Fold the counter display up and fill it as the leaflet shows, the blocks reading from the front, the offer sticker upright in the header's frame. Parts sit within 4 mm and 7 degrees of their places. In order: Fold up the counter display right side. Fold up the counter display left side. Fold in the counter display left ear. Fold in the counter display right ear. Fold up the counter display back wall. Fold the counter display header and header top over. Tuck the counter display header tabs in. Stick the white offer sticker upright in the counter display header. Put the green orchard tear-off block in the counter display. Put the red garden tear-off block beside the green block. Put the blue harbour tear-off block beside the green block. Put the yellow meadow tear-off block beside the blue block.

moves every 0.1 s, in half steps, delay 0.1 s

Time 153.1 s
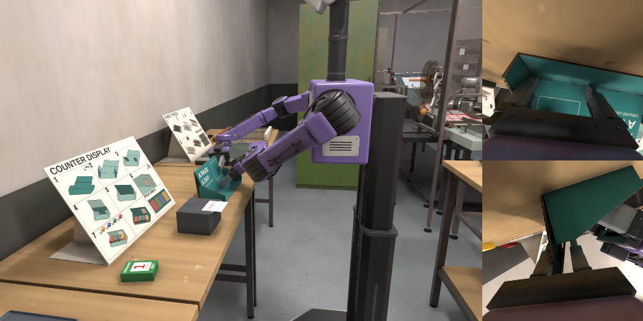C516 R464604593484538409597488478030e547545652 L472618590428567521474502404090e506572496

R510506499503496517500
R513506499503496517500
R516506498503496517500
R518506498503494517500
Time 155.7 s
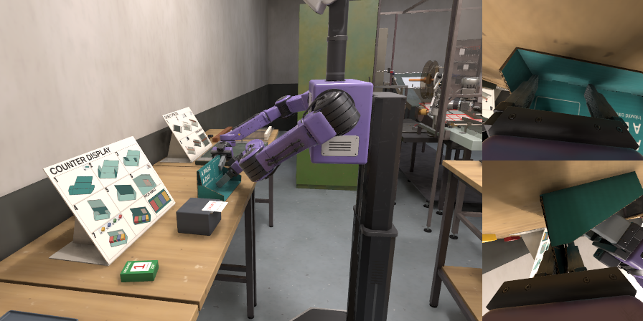C516 R465604593477538410597497474021e551544655 L471617590431569522472502404091e505571495

hold
R512510493499500494490
hold
hold
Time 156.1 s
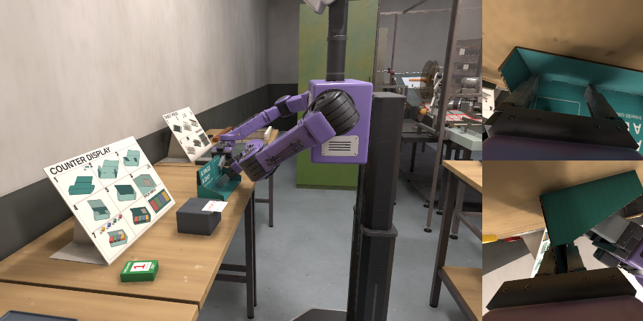C516 R465604593477538410596496474020e551544655 L471617590431569522472502404091e505571495

R512510493499498497500
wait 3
L473508494
L470508494
L467508495
L465508495
L462508496
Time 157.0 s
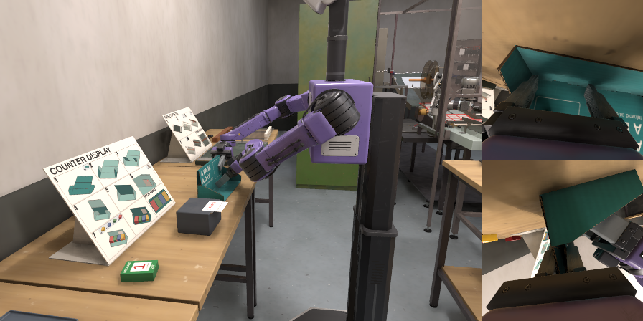C516 R465603593477538410596496473019e551544655 L470617590431569522472502404091e505571495

R511512495 L460508495
L459510497
L459510497
L460508495
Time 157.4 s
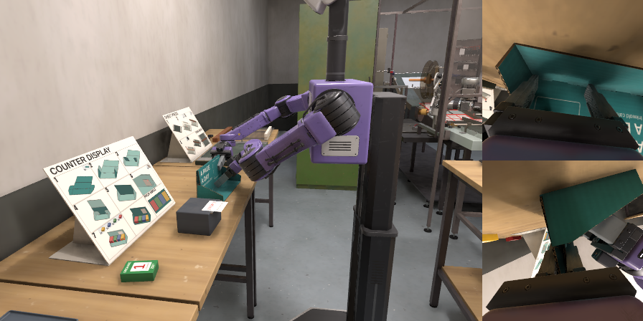C516 R464603593476538410596496473017e551544655 L469617591431569522471502404090e505571495

R512510496499496494492 L466508494
R513510494499496494492 L466506494
R513510494499498494492 L463506494
L466506494
